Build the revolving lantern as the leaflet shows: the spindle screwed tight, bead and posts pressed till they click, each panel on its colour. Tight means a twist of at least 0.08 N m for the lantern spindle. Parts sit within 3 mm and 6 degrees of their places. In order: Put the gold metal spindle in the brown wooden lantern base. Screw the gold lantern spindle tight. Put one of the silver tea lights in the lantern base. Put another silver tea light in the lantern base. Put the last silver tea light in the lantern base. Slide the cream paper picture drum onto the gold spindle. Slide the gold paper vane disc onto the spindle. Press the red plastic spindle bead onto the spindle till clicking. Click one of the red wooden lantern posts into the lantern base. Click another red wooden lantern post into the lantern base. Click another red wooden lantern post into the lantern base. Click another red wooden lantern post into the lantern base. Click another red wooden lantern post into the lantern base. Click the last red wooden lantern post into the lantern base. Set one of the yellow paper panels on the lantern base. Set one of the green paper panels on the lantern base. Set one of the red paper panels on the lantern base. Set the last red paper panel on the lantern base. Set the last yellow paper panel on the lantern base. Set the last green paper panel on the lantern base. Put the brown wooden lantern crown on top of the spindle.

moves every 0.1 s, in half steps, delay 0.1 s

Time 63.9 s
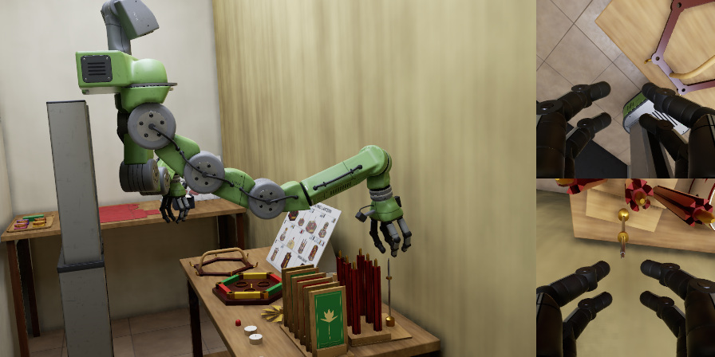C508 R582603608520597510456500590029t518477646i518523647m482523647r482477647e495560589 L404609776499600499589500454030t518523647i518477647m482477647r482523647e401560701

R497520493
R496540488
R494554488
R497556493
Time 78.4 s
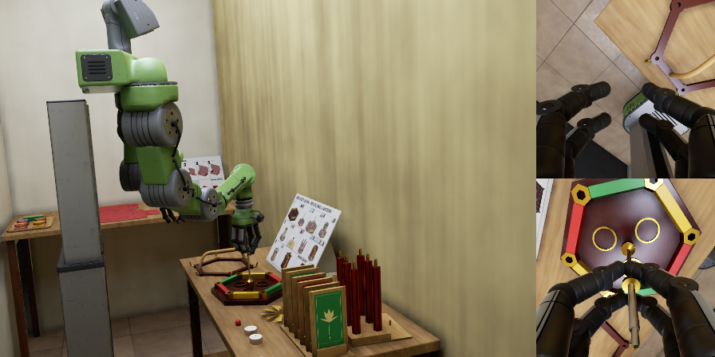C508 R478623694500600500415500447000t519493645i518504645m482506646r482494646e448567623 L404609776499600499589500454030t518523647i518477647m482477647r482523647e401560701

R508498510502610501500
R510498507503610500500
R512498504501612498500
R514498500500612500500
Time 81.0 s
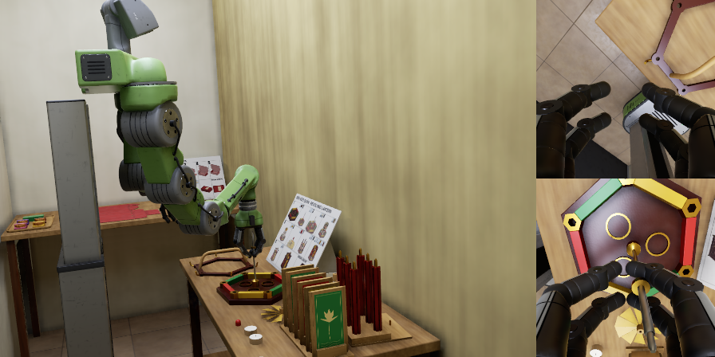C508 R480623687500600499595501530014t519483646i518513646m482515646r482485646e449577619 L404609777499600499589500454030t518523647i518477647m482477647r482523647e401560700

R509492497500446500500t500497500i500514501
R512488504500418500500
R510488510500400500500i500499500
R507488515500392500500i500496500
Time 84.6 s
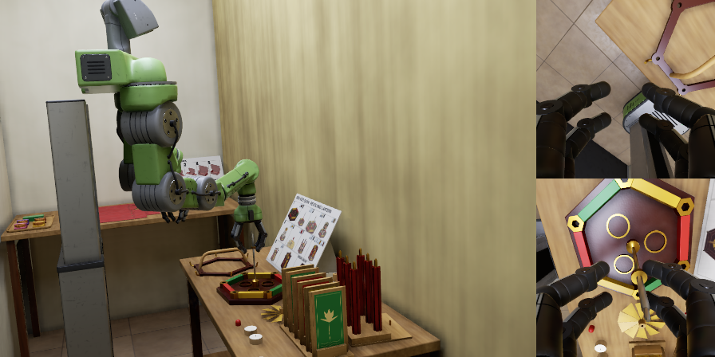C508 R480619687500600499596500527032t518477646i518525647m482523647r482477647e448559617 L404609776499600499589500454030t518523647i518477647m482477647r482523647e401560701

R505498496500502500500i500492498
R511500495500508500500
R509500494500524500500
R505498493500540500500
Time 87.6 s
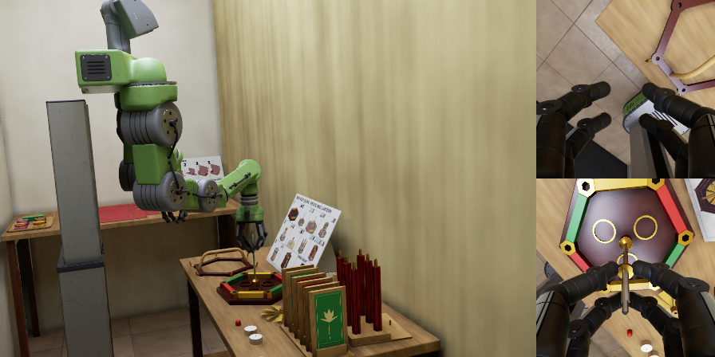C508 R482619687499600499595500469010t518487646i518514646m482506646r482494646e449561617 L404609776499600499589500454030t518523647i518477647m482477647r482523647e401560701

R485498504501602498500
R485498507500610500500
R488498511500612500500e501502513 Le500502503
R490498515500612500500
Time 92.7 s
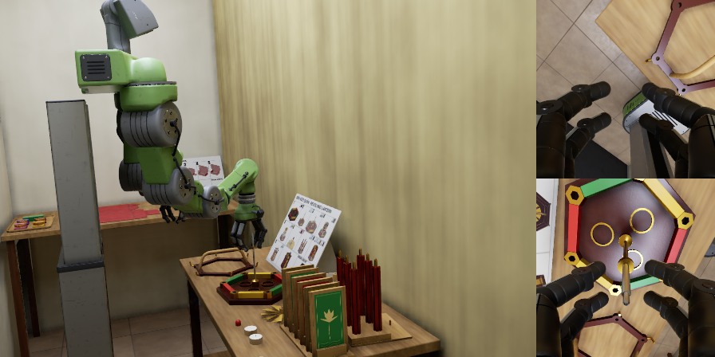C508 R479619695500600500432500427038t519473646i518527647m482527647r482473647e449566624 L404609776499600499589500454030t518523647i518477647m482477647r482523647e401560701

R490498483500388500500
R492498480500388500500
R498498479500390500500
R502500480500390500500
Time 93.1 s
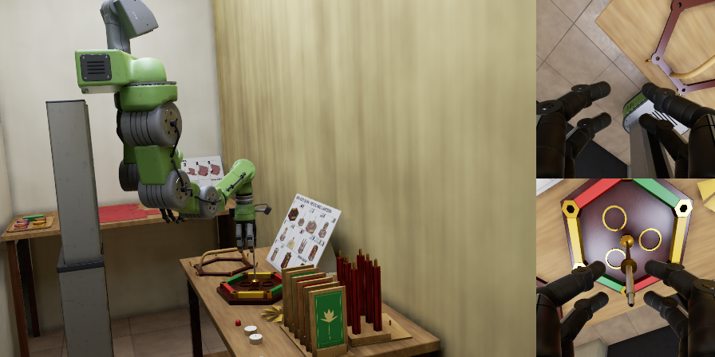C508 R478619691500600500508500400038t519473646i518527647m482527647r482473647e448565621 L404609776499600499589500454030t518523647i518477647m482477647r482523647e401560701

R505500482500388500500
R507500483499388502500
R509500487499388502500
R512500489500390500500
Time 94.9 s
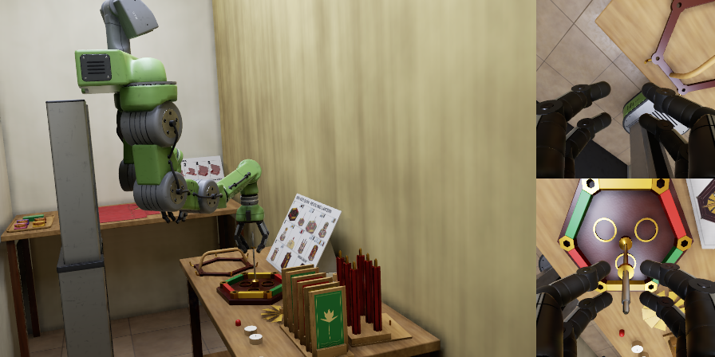C508 R483618687500600499599500489026t519479646i518521647m482521647r482479647e449561618 L404609776499600499589500454030t518523647i518477647m482477647r482523647e401560701

Rt500505500i500495500m500495500r500505500
Rt500505500i500495500m500495500r500505500
Rt500505500i500495500m500495500r500505500
Rt500505500i500495500m500495500r500505500
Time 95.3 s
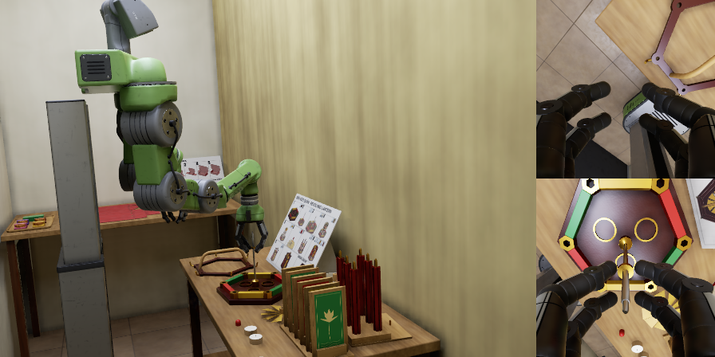C508 R482619687500600499599500489014t519486647i518516647m482515647r482485647e449561618 L404609776499600499589500454030t518523647i518477647m482477647r482523647e401560701

Rt500499500i500495500m500494500r500506500
Rt500499500i500500499m500494500r500506500
Rm500494500r500506500
Rm500494500r500506500
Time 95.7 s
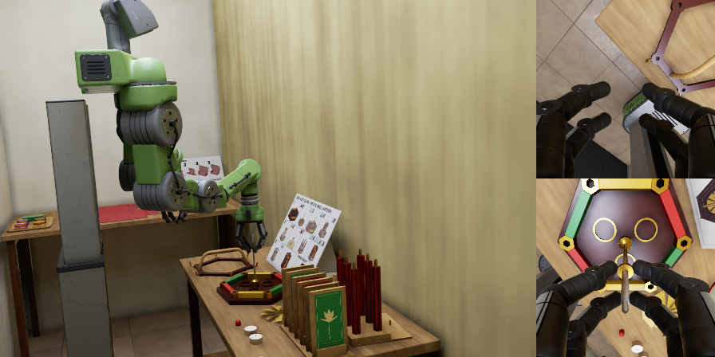C508 R483619687500600499599500489014t519485647i518515647m482509647r482491647e449561618 L404609776499600499589500454030t518523647i518477647m482477647r482523647e401560701

Rt500503499i500496499m500497499r500503499
Rt500507497i500490497m500492496r500508496
Rt500510496i500485495m500488493r500512493
Rt500508497i500488496m500491495r500509495
hold
Rm500491496r500509496
R498498496502504501500t500508497i500488496
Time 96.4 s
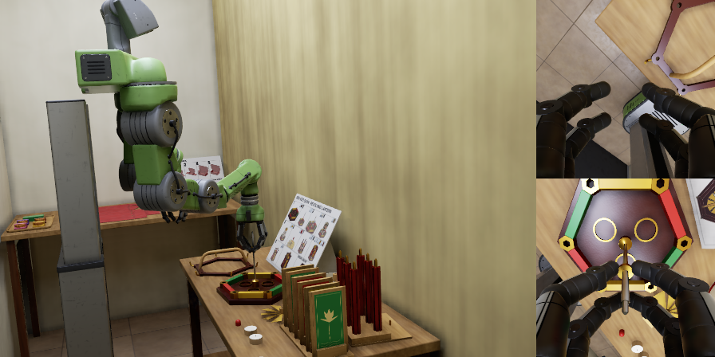C508 R483619687500600499599500489011t519487646i518513646m482506646r482494646e449561618 L404609776499600499589500454030t518523647i518477647m482477647r482523647e401560701

R492498497502528501500i500488495
R490500498500556500500i500487495m500490495r500510495
R484498501500582500500t500509497i500486495m500489495r500511495
R483498503500602500500t500509496i500485493m500488494r500512494
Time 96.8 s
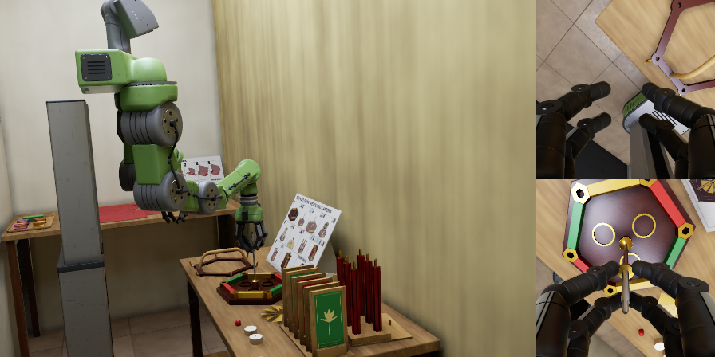C508 R481619687500600500588500453010t519487646i518514647m482506646r482494646e448563617 L404609776499600499589500454030t518523647i518477647m482477647r482523647e401560701

R484498509500612500500t500510496i500484493m500487494r500513494
R488498511500612500500
R489498512500612500500
R492498514500612500500
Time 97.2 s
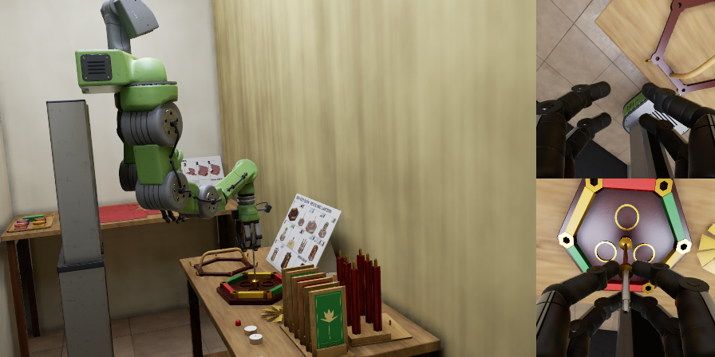C508 R479619690499600500526500403010t519487646i518513646m482506645r482494645e448565620 L404609776499600499589500454030t518523647i518477647m482477647r482523647e401560701

R495498514500612500500
R498498513500614500500
R501498513500614500500
R504498512500612500500
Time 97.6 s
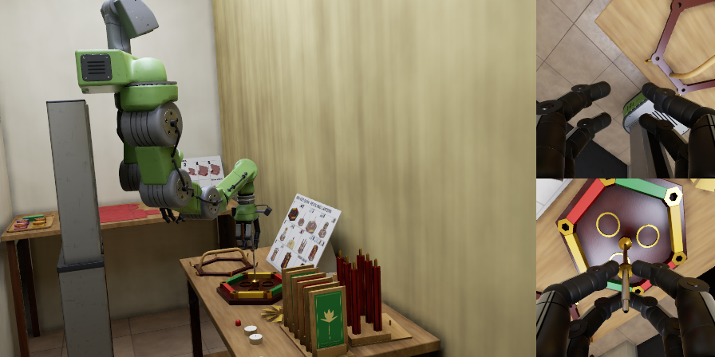C508 R479619693500600500446499416010t519487646i518513646m482506645r482494645e449567623 L404609776499600499589500454030t518523647i518477647m482477647r482523647e401560701

R506498512501614498500
R510498510501612498500
R513498506500612500500
R513498502502612501500
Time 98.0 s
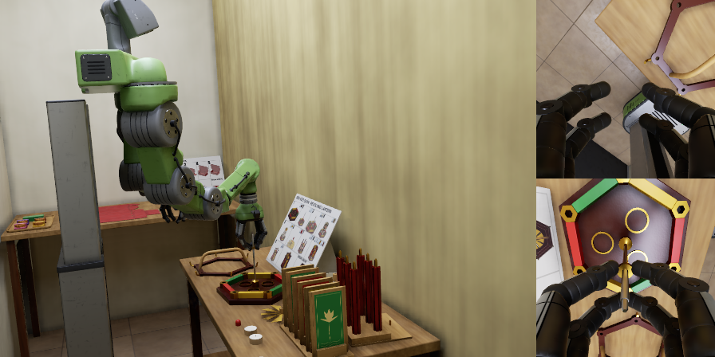C508 R482619695500600500401500483010t519487647i518513646m482506645r482494645e451567626 L404609776499600499589500454030t518523647i518477647m482477647r482523647e401560701

R516498499503612500500
R515496496501614498500
R513496492500614500500
R512496489500614500500
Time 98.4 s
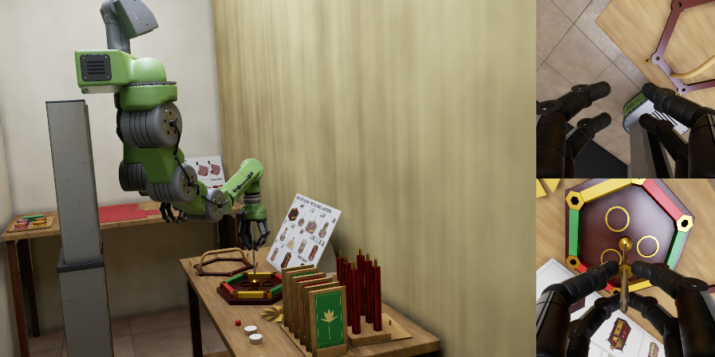C508 R485619694500600500421500561010t519487647i518513646m482506645r482494645e453569626 L404609776499600499589500454030t518523647i518477647m482477647r482523647e401560701

R510496485500612500500
R506498485501612498500
R504498483501614498500
R500498483500612500500
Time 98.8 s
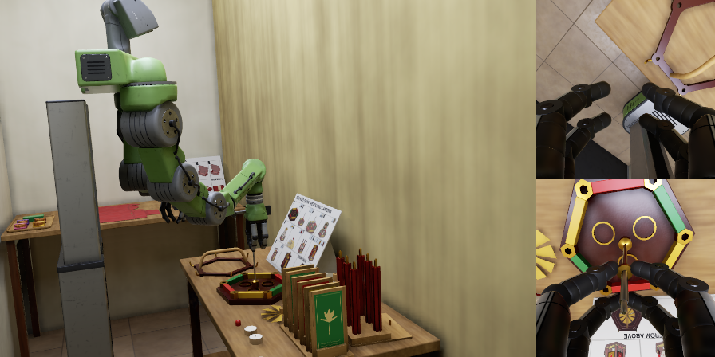C508 R487619691500600500492500600010t519487647i518512646m482506645r482494645e453572624 L404609776499600499589500454030t518523647i518477647m482477647r482523647e401560701

R497498483500612500500
R493498483500608500500
R493498485500594500500
R494498488500572500500
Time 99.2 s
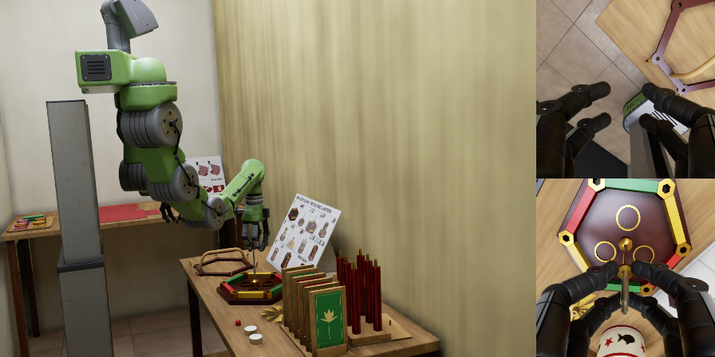C508 R486619688500600500564500577010t519487647i518513646m482506645r482494645e452574621 L404609776499600499589500454030t518523647i518477647m482477647r482523647e401560701

R496498492500542500500
hold
hold
hold
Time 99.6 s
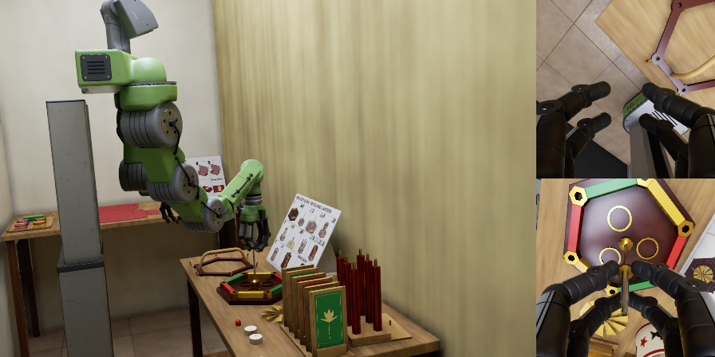C508 R486619688500600499577501563010t519487647i518513646m482506646r482494646e452575621 L404609776499600499589500454030t518523647i518477647m482477647r482523647e401560701

Rt500505498i500492497m500494497r500506497
Rt500501500i500499500m500499500r500501500
Rt500499500i500501500m500501500r500499500
R500498497500496500500t500498500i500501500m500501500r500499500
R502500501500472500500t500498500i500502500m500502500r500498500
R505500506501442498500t500497500i500502500m500503500r500497500
R506500509501412498500t500492500i500508500m500512500r500488500
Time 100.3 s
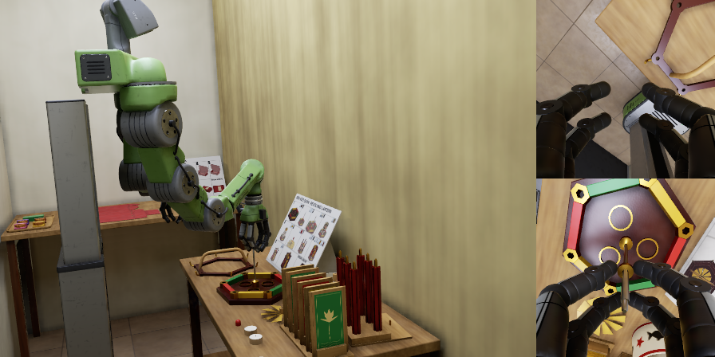C508 R486619688500600499568501574015t519484647i518516647m482508646r482492646e452574622 L404609776499600499589500454030t518523647i518477647m482477647r482523647e401560701

R505500513500392500500t500488500i500513500m500518501r500482501
R501500516500386500500t500491500i500510500
R497500518500384500500i500505500
R492500514500384500500m500504500r500496500
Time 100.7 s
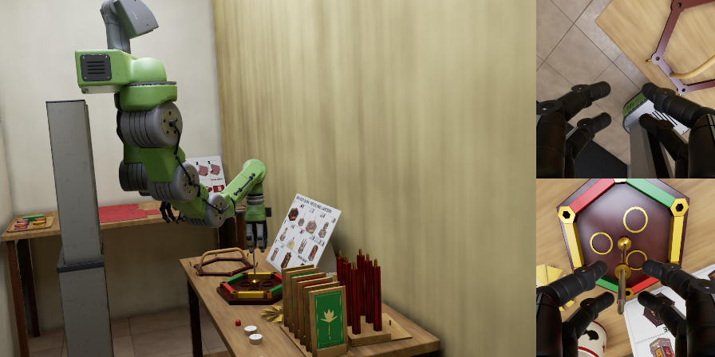C508 R487619692500600500496500600038t519473647i518527647m482524647r482476647e453571624 L404609776499600499589500454030t518523647i518477647m482477647r482523647e401560701

R489498512502384501500
R486498510502384501500
R486496510500384500500
R485498507500384500500
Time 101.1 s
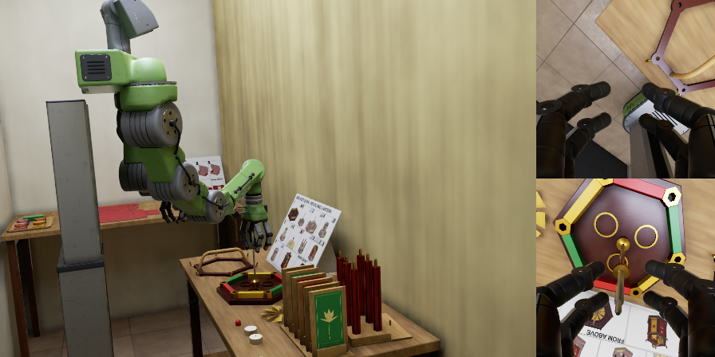C508 R485619695500600500421500562038t519473647i518527647m482527647r482473647e452569626 L404609776499600499589500454030t518523647i518477647m482477647r482523647e401560701

R483500503500384500500
R482500497500384500500
R483498496500384500500
R484498491502384501500
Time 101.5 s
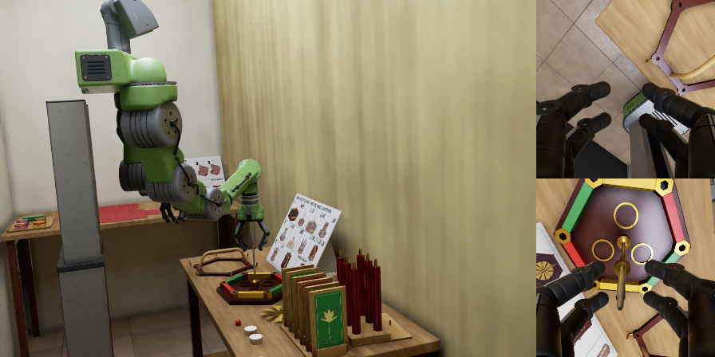C508 R481619696500600500402500480038t519473647i518527647m482527647r482473647e451568626 L404609776499600499589500454030t518523647i518477647m482477647r482523647e401560701

R486498488502384501500
R487498484500384500500
R488498482500384500500
R491500481500384500500
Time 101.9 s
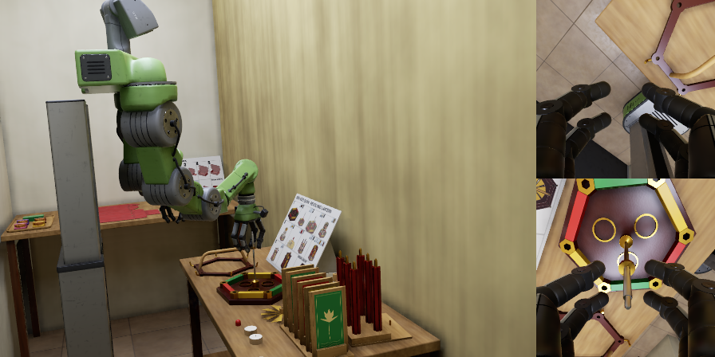C508 R479619694500600500451500413038t519473647i518527647m482527647r482473647e449567623 L404609776499600499589500454030t518523647i518477647m482477647r482523647e401560701

R495498482500384500500
R501498481500384500500
R505498482502388501500
R506500485500404500500
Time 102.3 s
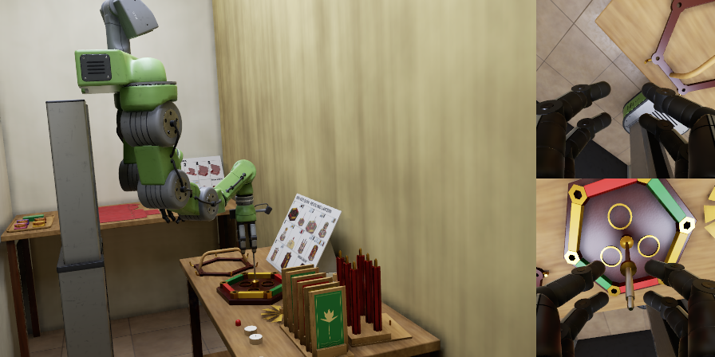C508 R478619690500600500535500406038t519473647i518527647m482527647r482473647e448566619 L404609776499600499589500454030t518523647i518477647m482477647r482523647e401560701

R505498489500426500500
R502498494500456500500
hold
hold
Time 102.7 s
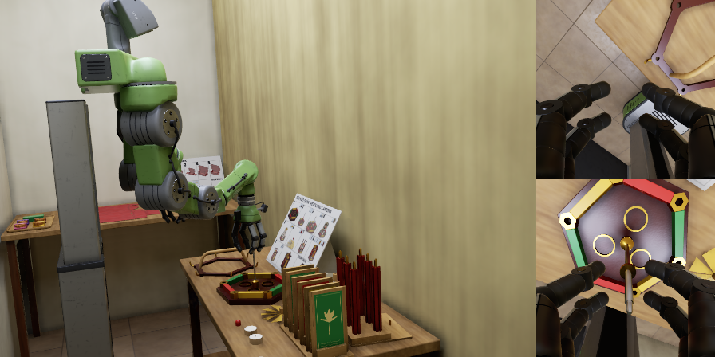C508 R480619688500600500573500431038t519473647i518527647m482527647r482473647e448565618 L404609776499600499589500454030t518523647i518477647m482477647r482523647e401560701

hold
R501496496t500506500i500495500m500494500r500506500
R502496494
R502496494t500506500i500495500
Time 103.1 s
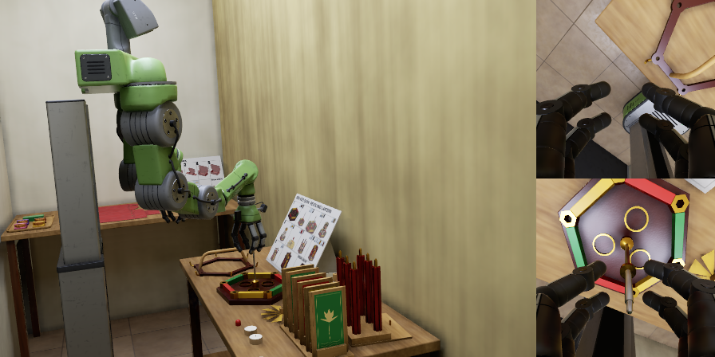C508 R480619688500600500572500431031t519477647i518524647m482523647r482477647e448565618 L404609776499600499589500454030t518523647i518477647m482477647r482523647e401560701

Rt500506500i500495500m500494500r500506500
Rt500506500i500495500m500494500r500506500
Rt500506500i500495500m500494500r500506500
Rt500506500i500495500m500494500r500506500
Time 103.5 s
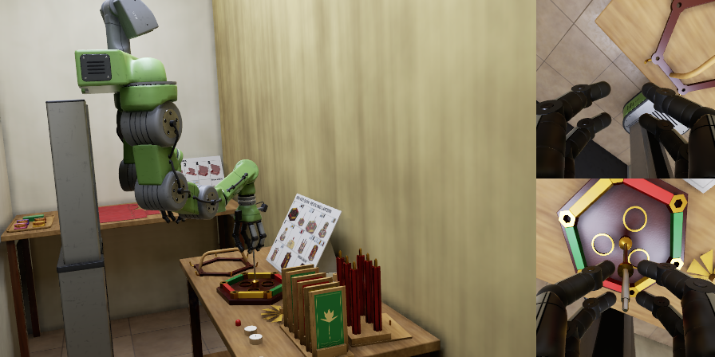C508 R480619688500600500572500431018t519484647i518518647m482517647r482483647e448565618 L404609776499600499589500454030t518523647i518477647m482477647r482523647e401560701

Rt500506500i500495500m500494500r500506500
Rt500501500i500495500m500494500r500506500
Ri500499500m500494500r500506500
Rm500494500r500506500
